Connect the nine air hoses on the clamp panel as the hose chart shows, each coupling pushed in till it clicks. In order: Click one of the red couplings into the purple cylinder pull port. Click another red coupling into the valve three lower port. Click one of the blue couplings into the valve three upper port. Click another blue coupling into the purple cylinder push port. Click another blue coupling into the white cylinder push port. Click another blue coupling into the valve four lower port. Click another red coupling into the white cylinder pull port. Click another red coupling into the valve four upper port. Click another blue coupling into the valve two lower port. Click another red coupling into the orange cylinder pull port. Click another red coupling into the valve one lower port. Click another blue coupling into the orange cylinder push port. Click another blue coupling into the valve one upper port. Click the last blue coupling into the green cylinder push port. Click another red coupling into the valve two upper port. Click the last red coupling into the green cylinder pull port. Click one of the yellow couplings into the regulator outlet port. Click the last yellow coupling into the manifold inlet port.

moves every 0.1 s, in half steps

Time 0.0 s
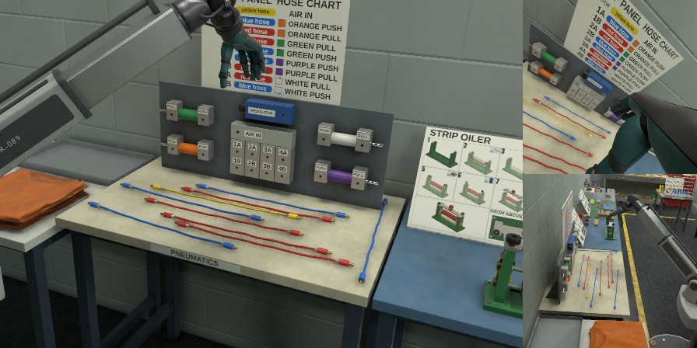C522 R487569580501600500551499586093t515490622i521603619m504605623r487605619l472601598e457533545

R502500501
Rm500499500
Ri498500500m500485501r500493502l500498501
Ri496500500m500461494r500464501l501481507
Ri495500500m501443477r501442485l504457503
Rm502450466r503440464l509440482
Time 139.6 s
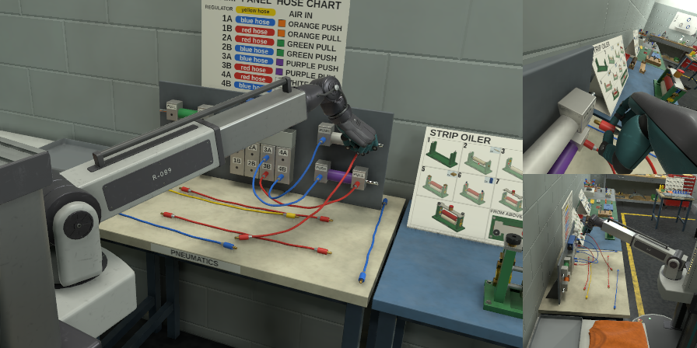C522 R573627613505593537594509466000t518536604i519559604m507532568r492528563l483531554e525584584

Rr500500499l500500501
R502500501m500501501
hold
hold
hold
hold
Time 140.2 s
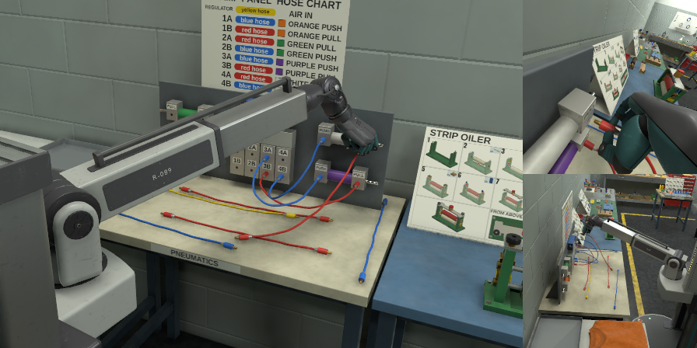C522 R573627613505593537594509466000t519536604i519559604m507532569r492528563l483531555e525584584

Rl501500502
hold
hold
hold
hold
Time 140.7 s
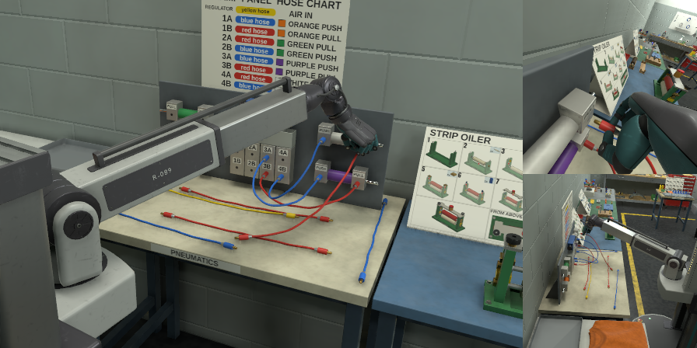C522 R573627613505593537594509466000t519536604i519559604m507532569r493528563l483531556e525584584

hold
hold
hold
hold
hold
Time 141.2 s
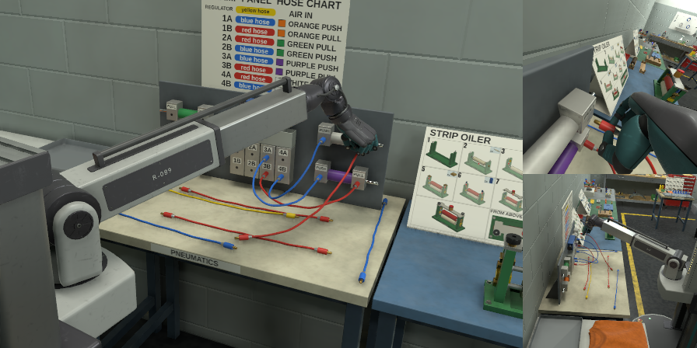C522 R573627613505593537594509466000t519536604i519559604m507532569r493528563l483531556e525584584

hold
hold
R501502506499500502500
R502502511497502500500
R503502512
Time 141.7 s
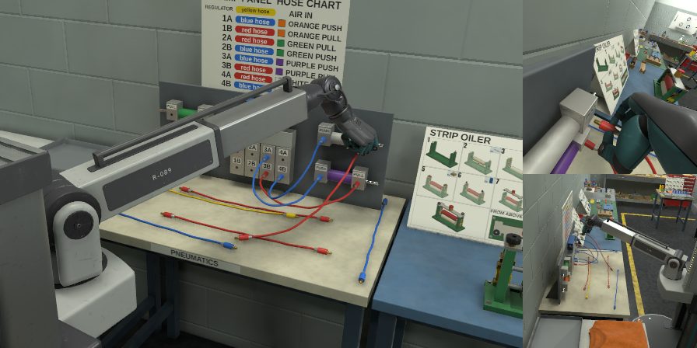C522 R574627614505593536593509465000t519536604i519559604m507532569r493528563l483531556e525584586

R503500510
R503500507
R503500507
R501500508t501512494
R502500511
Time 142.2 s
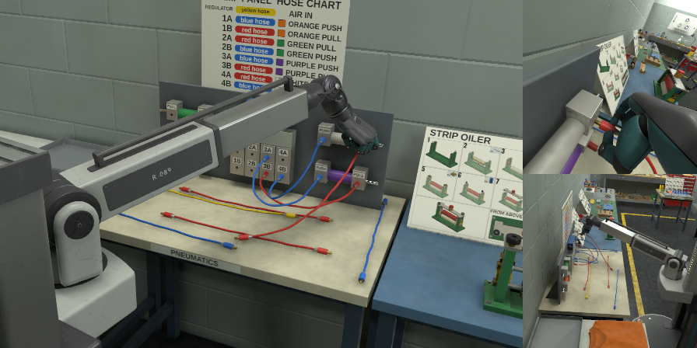C522 R574627616505593536593508465000t518536604i519559604m507532569r493528563l483531556e526584588

R502500511
R503502512t503515491i504484489
R503502512t503518489i504482486
R502502514t504521487i505480484
Rt504523484i506478481
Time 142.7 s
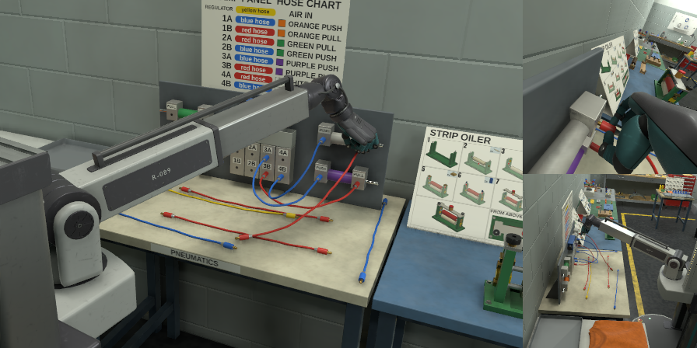C522 R575627617505593536593508465000t518536604i519559603m507532569r493528563l483531556e527584589

Rt504525482i506477479
Rt504526481i506476478
hold
R502502511t505526481
R502502514
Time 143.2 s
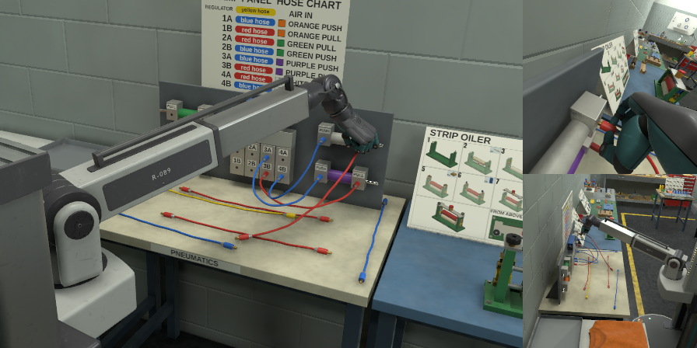C522 R575627617505593536593508464000t517536603i519559603m507532569r493528563l483531556e527584590

R502502518
R502502521
R502502524t504526480i506476480
R502502524
R500500520
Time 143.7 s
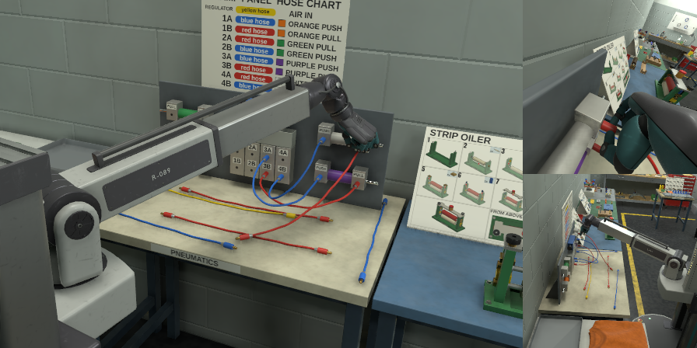C522 R575627619505593536593509464000t516537603i519559603m507532569r493528563l483531556e527584591

hold
hold
R499502512
R499502504
R498502499
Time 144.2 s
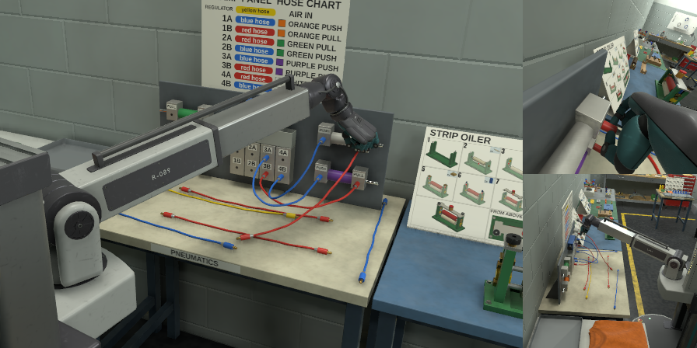C522 R575627619506593537593509464000t516537603i519560603m507532569r493528563l483531556e527584591

R498502496
R498502496499498502500
hold
hold
Rt503520486i505480485r499500500
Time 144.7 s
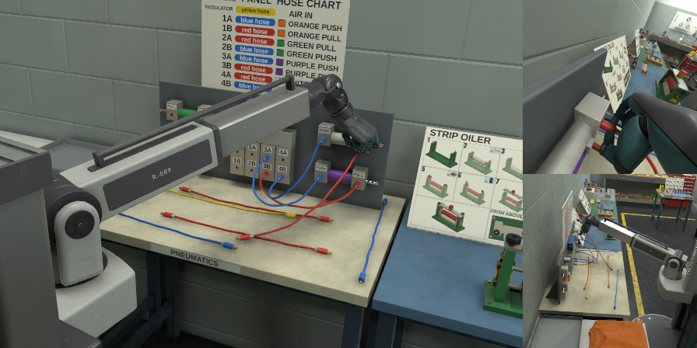C522 R575627619505593536593509465000t517537603i519560603m507532569r493528563l483531556e527584590

R499500502t501508496i502493496r499500500l500500501
Rt500499500i500501500r500500499l500500499
Rr500500499l500500499
Ri499500500
R500498497t500499500l500500501
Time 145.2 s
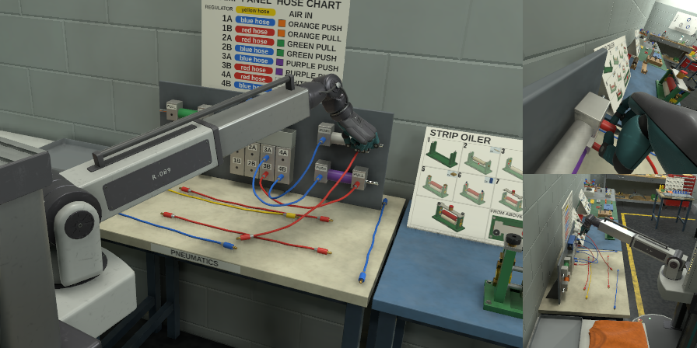C522 R575627619505593536593509465000t517536604i519562604m507532569r492528563l483531555e527584590

R495484486500494500500t500497500i500502500
R484470474500486500500t500495499i500503500
R460468463501472498500t500496500l501500500
R436474459501460498500m500501508r500501505l500500506
R418486456500452500500m500501511r500501506l500500507
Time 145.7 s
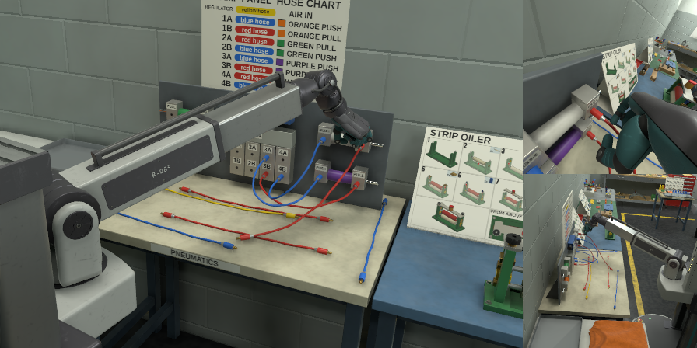C522 R565621611498593537599508487004t518531604i518565604m507533574r492529566l483531558e521580579

R413498459500448500500m499503512r499502511l500501511
R409506462502444501500m499503509l500500505
R410512464500444503500i499500501m500502506r499502506
R411520463499446502500m500501503r500501503l500501502
R409528462499444502500m500501502l500501506
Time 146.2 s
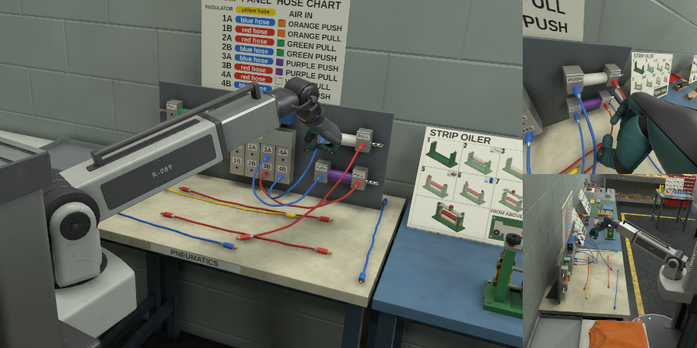C522 R541624600482593531594507534006t518530604i518566605m506536585r491531577l482532566e507582559

R413536459500446500500
R414544458500446500500r500500501l500501502
R420552457497446500500l500501501
R426558456497446500500
R433564456500446500500
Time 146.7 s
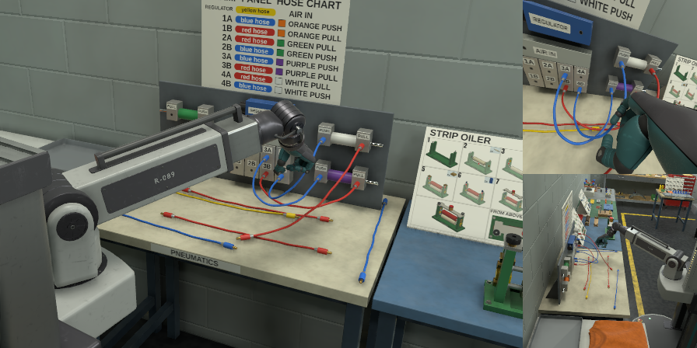C522 R519636588471594519568506573006t517530604i518566605m506536586r492531578l482532570e497592544

R436566459500444500500l500500501
R441570462500444500500
R445570463500444500500
R449572465500444500500
R451576465500444500500
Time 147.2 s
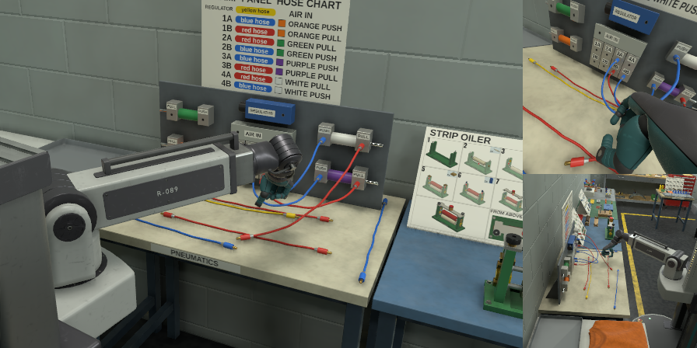C522 R505652579468595505529505596006t517530604i518566605m506536586r492531579l482532570e495607536

R456580468499448502500
R461582472499452502500
R473574483500466500500
R486560492500480500500
R495536496
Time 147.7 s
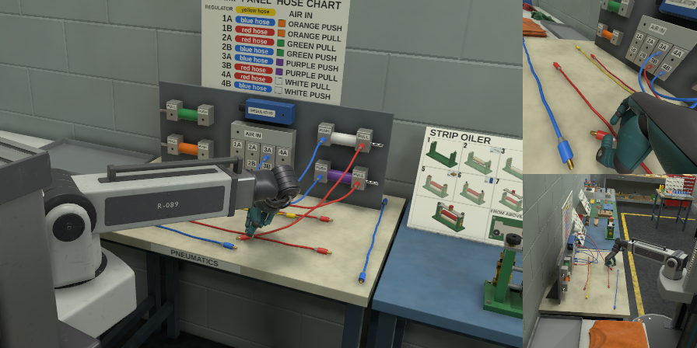C522 R497672572468595494494504600006t517530604i518566605m506536586r492531579l482532570e496622535

hold
hold
hold
R502510501497498498500
R500518500496498495500
R500524500499500494500
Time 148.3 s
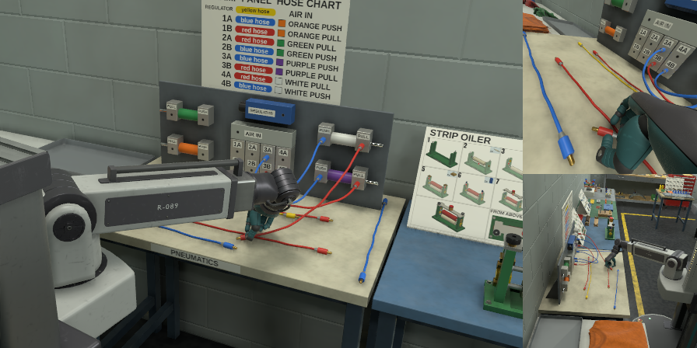C522 R497675572470595492493506600006t517530604i518566605m506536586r492531579l482532570e496625535

R500522500
R502516501
R502510501
hold
hold
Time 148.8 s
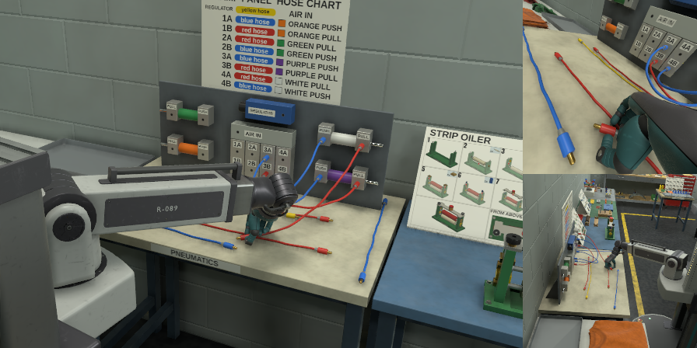C522 R497678572471596493494505600006t517530604i518565604m506536586r492531579l482532570e495627535

Rt500501500i500500501
Rt500504500i500497500
Rt500505500i500496500
Ri500501501
hold
Rt500500499i500499500
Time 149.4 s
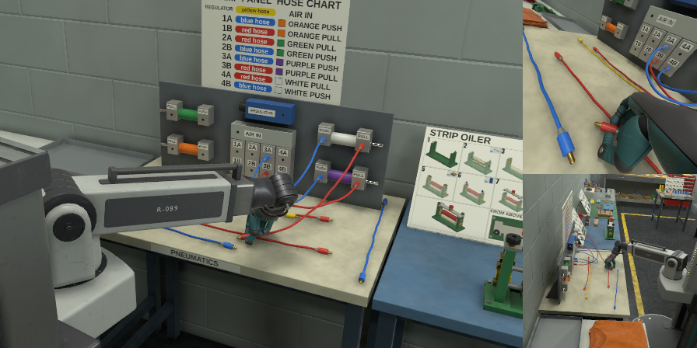C522 R497678572472596493494505600000t517535604i519563603m506536586r492531579l482532570e495627535

Rt501510493i502487494m500499497r500499497l501500498
Rt503521486i505478486m500498496r500499496l501499496
Rt504526482i506476482m500498496r500499496
Rt504526481m500498496r500499496l501499496
Rt504527479i505479484m500498496r500499496l501500496
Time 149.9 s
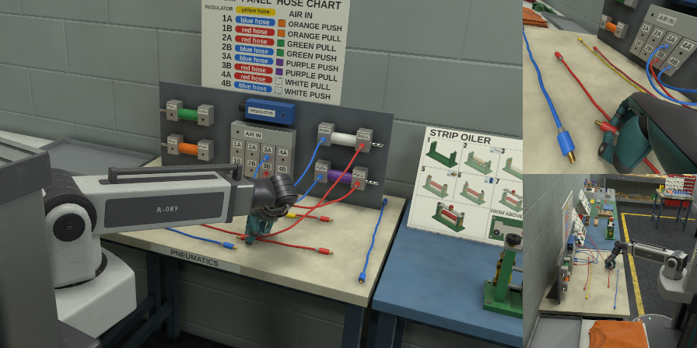C522 R497678572471596493494505600000t518536604i519557601m506534582r492530575l483531566e495627535

Rm500499496r500499496l501500496
Rt503527478i505478483m500499496r500499496l501500496
Rt503528477m500499496r500499496l501500496
Rt504528477m500499496r500499496l501500496
R500486503497504500500i505477482m500499496r500499496l500500497
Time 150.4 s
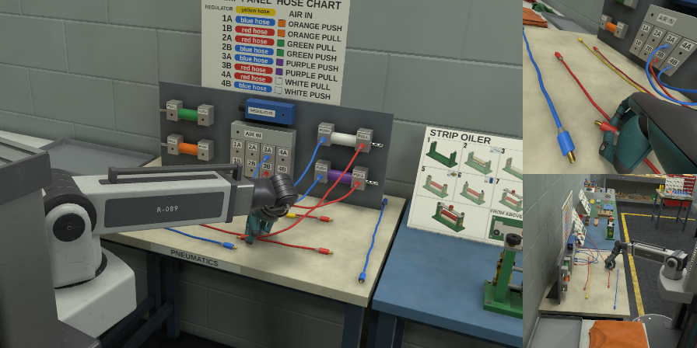C522 R497678572471596493494505600000t518537605i519558602m507532576r492529569l484531560e495627535

R501464508496510502500t504528476m500500496r500500496
R503450517493522503500
R505448524489534505500
R504456528488542506500i505477480m500500498r500500497
R506466529488542506500
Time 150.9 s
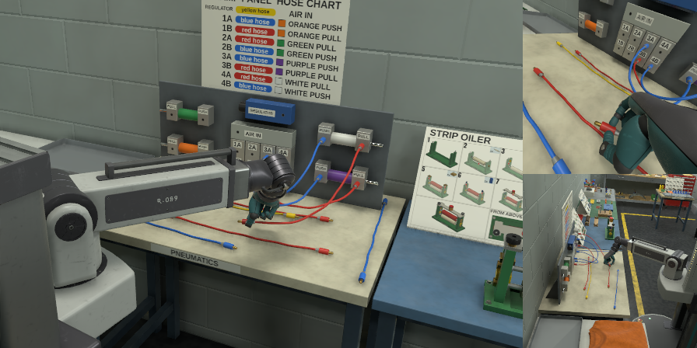C522 R497668575467594493512512599000t518537605i519558603m507532571r492528566l483531557e492617538

R508472530490542507500
R508474533490544507500
R507476535489546509500
R507474537489548512500
R510472541488550513500
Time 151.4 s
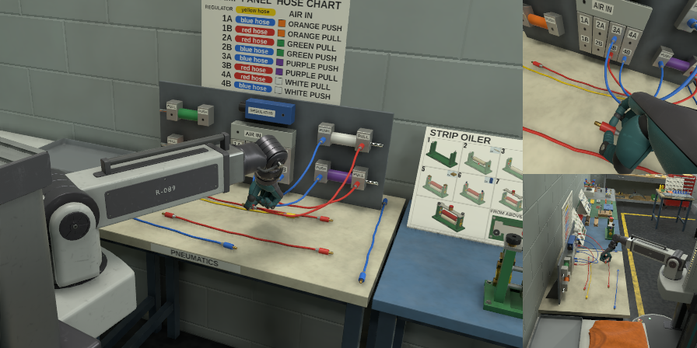C522 R498660585457590499551525582000t518537605i520558603m507532570r492528565l483531557e489610545

R510472547487552515500
R513470554487552518500
R514468559487550518500
R519466563488548521500
R521470567488550521500
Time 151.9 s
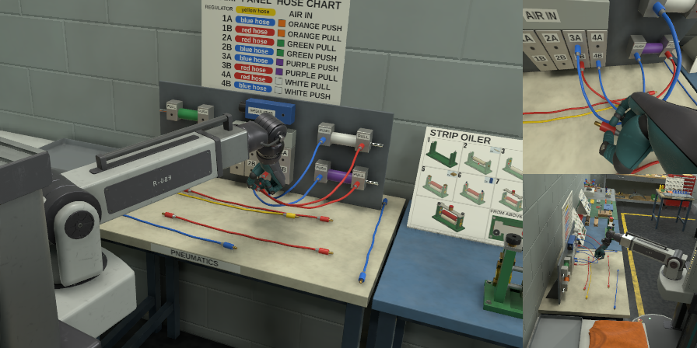C522 R501651599445583511576544549000t518537605i520558603m507532570r492528565l483531557e491602560

R525474565489550522500
R524480562491550523500
R525488558494552523500
R525494555496552522500
R525498555498552520500
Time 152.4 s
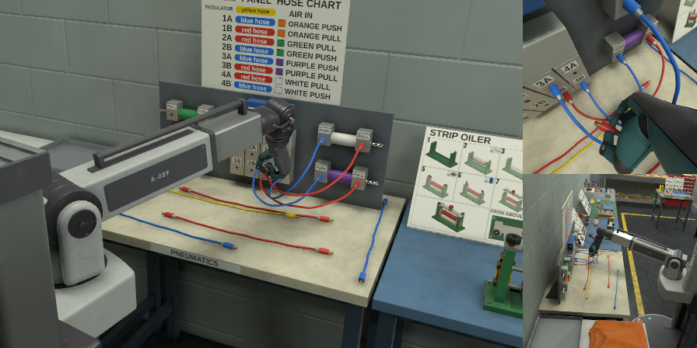C522 R507646616439572532578562508000t518537605i520558603m507532570r492528565l483531557e498597576

R528502557500554520500
R531506559503552517500
R530508564504548515500
R527510562503534512500
R525510555503520507500
